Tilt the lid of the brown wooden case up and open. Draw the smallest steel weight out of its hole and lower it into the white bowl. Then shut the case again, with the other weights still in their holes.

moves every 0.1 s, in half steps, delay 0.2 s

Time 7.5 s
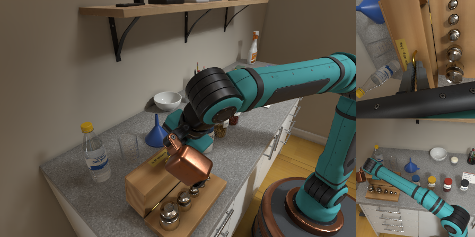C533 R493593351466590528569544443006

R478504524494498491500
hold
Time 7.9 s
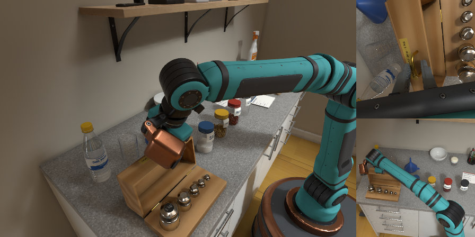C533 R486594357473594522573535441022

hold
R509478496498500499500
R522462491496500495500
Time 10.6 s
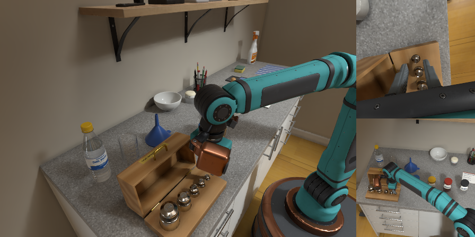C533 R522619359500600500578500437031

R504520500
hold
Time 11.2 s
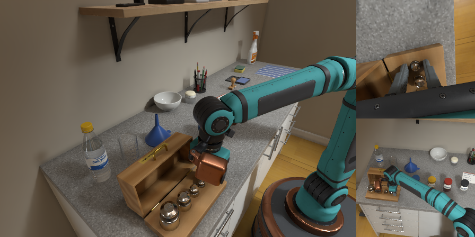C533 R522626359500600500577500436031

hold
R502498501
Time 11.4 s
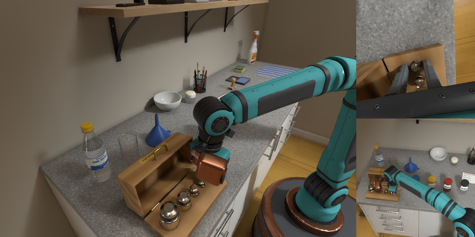C533 R522626359500600500577500436029

hold
hold
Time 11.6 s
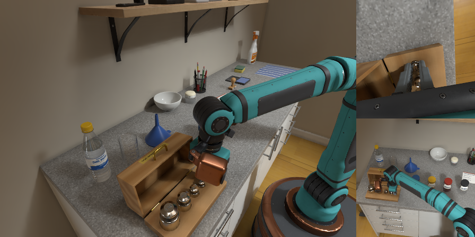C533 R522626359500600500577499436015

R503490499
R503480499
R503462499
R503446499
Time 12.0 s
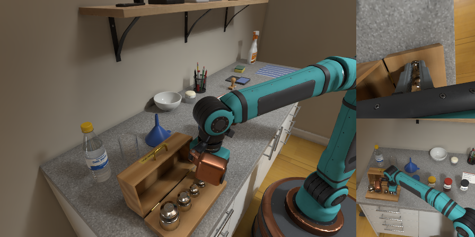C533 R522626359501600500577499436015

R503432499
R503428499
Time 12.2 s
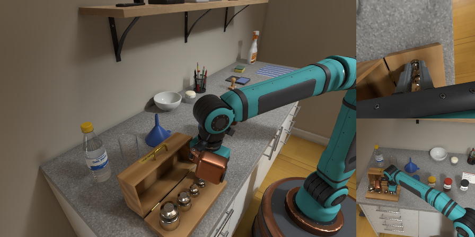C533 R522624359500600500577500436015

R504446500
R504468500
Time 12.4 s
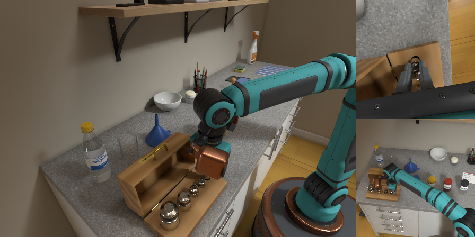C533 R522619359500600500577500437015

hold
R502494501
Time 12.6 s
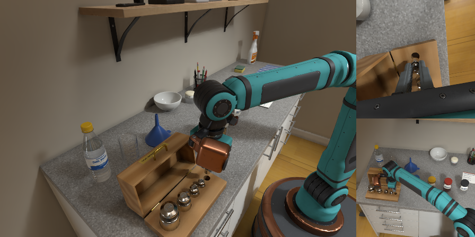C533 R522614359500600500577500437015

hold
hold
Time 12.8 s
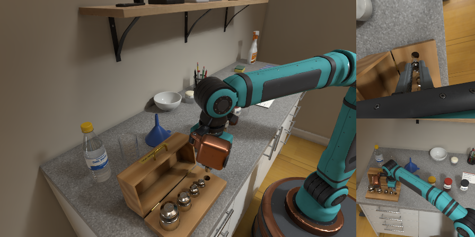C533 R522612359500600500577499436015

R503476499
R502450501
R503414511
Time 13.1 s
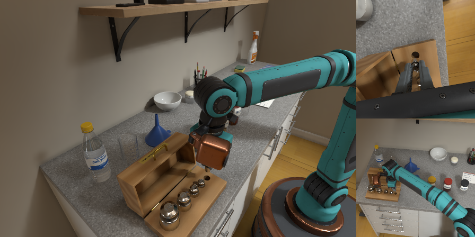C533 R522612359501600500577499436015

R502394527
R499402561
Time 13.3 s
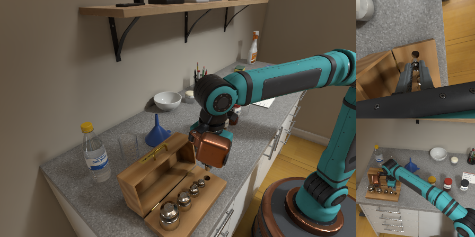C533 R522610359500600500577500437015

R495426594
R490456621502500501500
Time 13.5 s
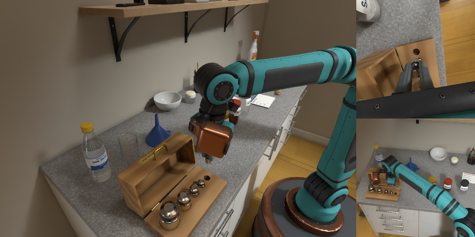C533 R522602360500600500577500437015

R485478632
R478490637
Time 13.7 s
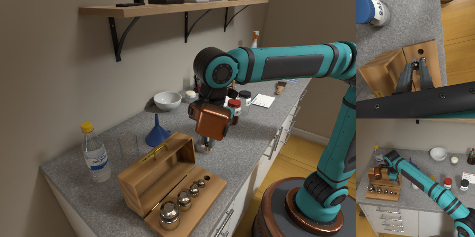C533 R521595366500600499577499437015

R470494635
R463496635
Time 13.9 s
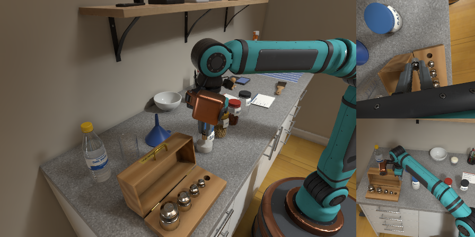C533 R520593377500600499577500437015

R460498635
R460500635
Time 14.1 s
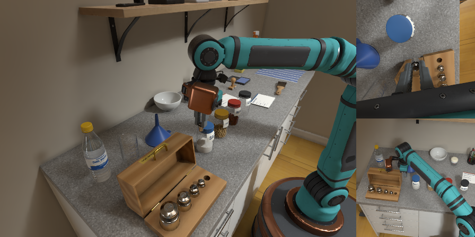C533 R517592388500600499577500437015

R462498636
R463498635
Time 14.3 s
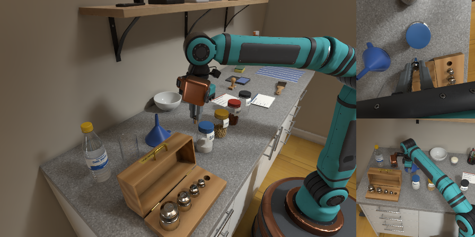C533 R514592399500600499577500437015

R460498635
R460498635
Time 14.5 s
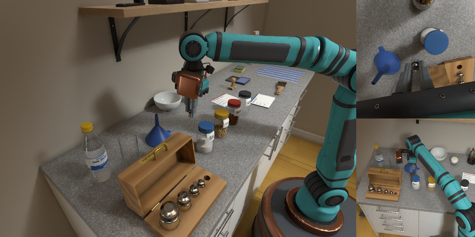C533 R510592410500600499577500437015

R457498636
R458496634
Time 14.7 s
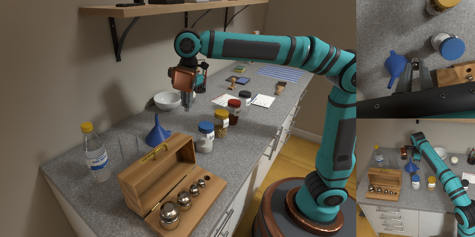C533 R507592420500600500577500437015

R456496633
R458498632
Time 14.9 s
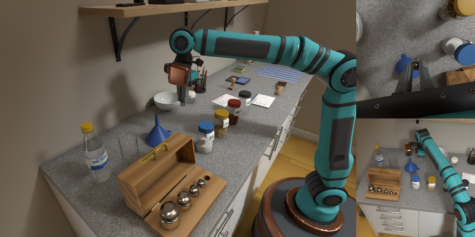C533 R503592431500600500577500437015

R458504632
R460516631
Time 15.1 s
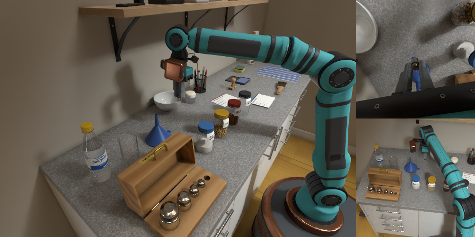C533 R499592442500600500577500437015

R461528629
R464542626
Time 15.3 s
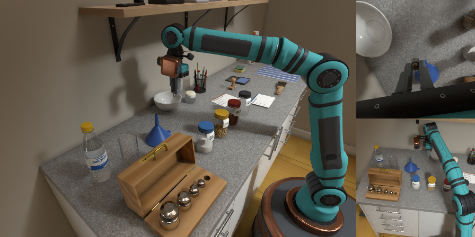C533 R495592453500600500577500437015

R464554617
R472552593
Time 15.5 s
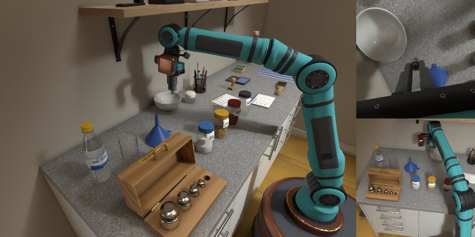C533 R492594463500600500577500437015

R480544565
R491524537
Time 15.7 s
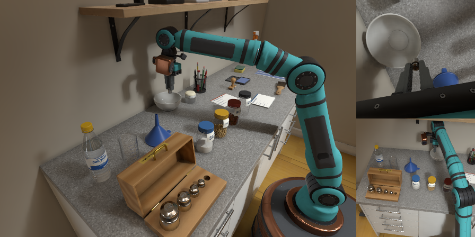C533 R489599473500600500577500437015

hold
R501502506
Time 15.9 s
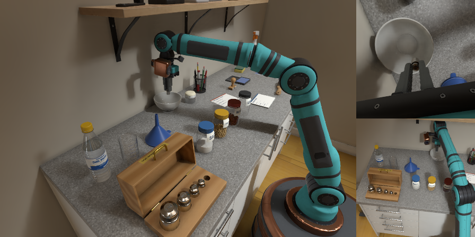C533 R486603480500600500577500437015

hold
hold
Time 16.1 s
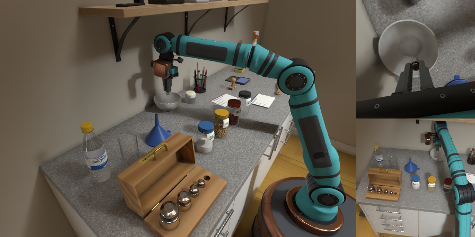C533 R486604481500600500577500437015

hold
R503518507
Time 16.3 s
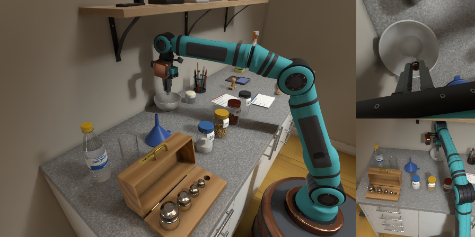C533 R486605482500600500577500437015

R504544512
R504580517
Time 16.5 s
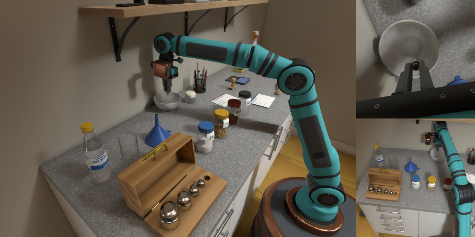C533 R486605482500600500577500437015

R504600517
R504594512
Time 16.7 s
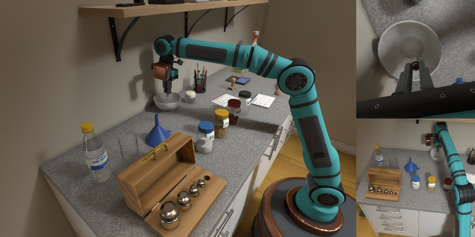C533 R486609483500600500577500437015

R505572508
R505544503
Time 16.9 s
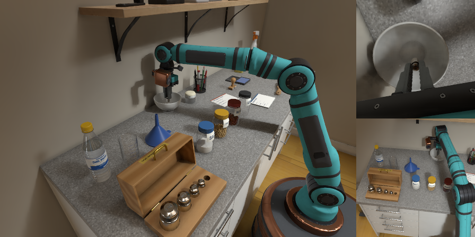C533 R486618484500600500577500437015

R504526500500500500515
hold
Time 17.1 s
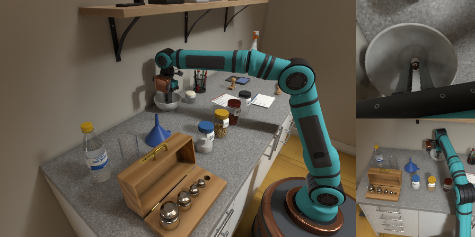C533 R486624485500600500577500437015

hold
hold
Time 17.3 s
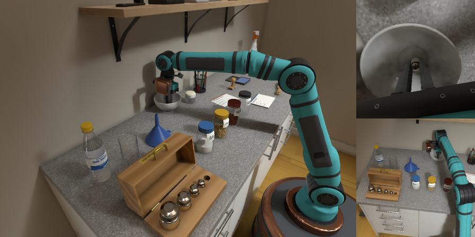C533 R486626485500600500577500437027

R502498501
hold
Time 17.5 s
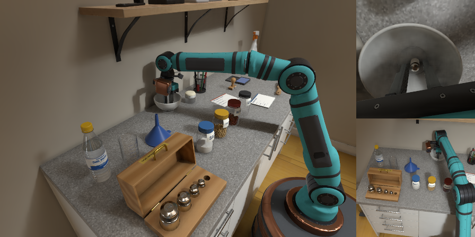C533 R486626485500600500577500437030

hold
R502472501
R503444499
R503406499
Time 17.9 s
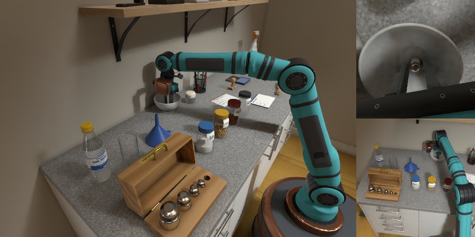C533 R486626485500600500577500437030

R504378498
R505364484
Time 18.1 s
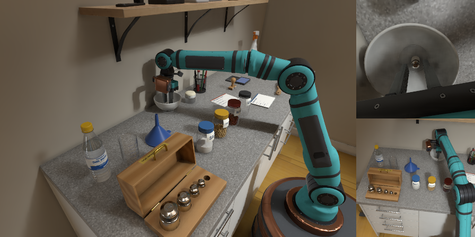C533 R486622485500600500577500437030

R505364463501500503500
R505386428504500505500
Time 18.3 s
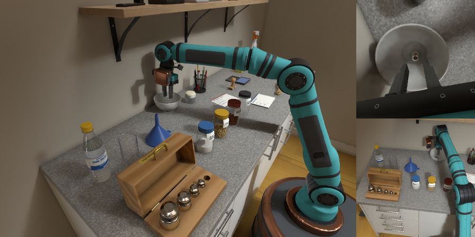C533 R486612485500600500577500437030

R504412396508500510500
R503444372510500514500
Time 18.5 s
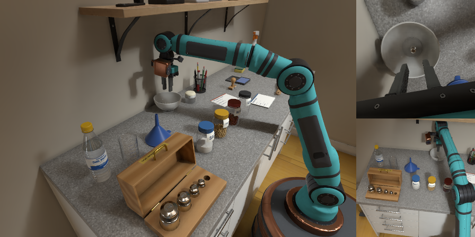C533 R486601482499600500577501437030

R503466360510500514500
R503480356510500514500
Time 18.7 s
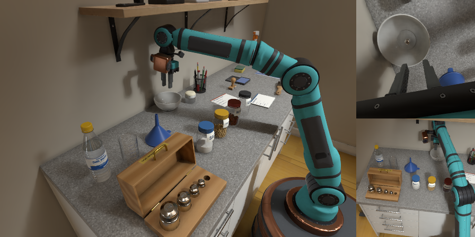C533 R486595473497600503577504437030

R503486353510500514500
R503486353510500514500
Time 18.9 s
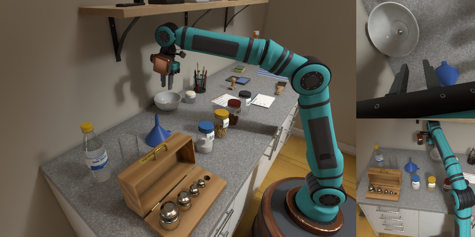C533 R486592461493600506577509437030

R505486352510500514496
R505484352510498514500
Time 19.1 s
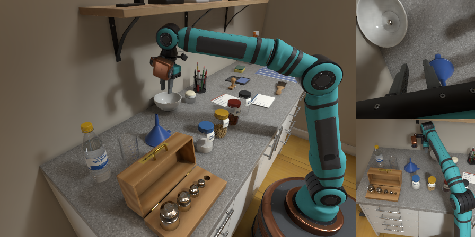C533 R486591449490599509576514437030

R504486351508498514500
R504484351508498514500
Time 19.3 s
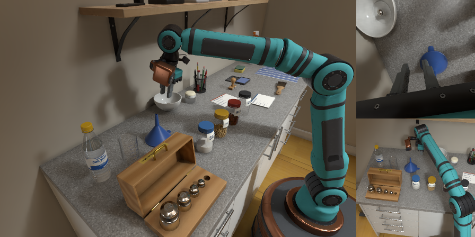C533 R486591437486598513576519438026

R504486351509500513500
R504486351510500514500
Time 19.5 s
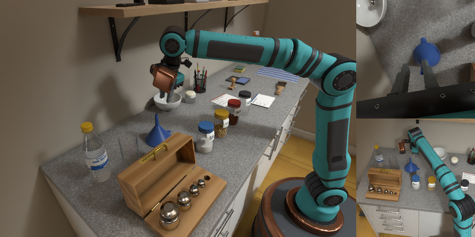C533 R486590425482597515575523439026

R504488351509500513500
R502490350505500510500
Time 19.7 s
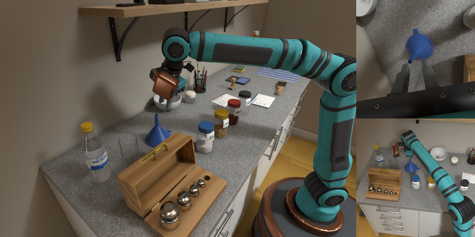C533 R487588413479596518574528439026

R504488351503500507500
R504490351
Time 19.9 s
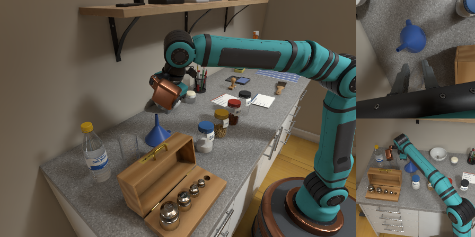C533 R487588401476595521573532440026

R504490351499500502496
R505494349
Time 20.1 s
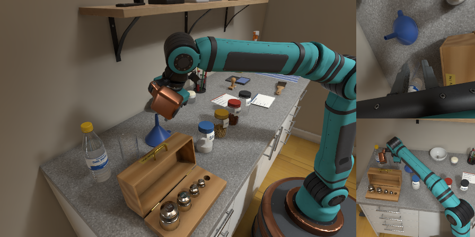C533 R487587389474594522573534440026

R506496355
R506496378
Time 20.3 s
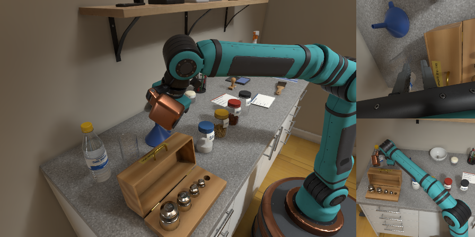C533 R487587377474594522572534440022

R507496410
R504496448
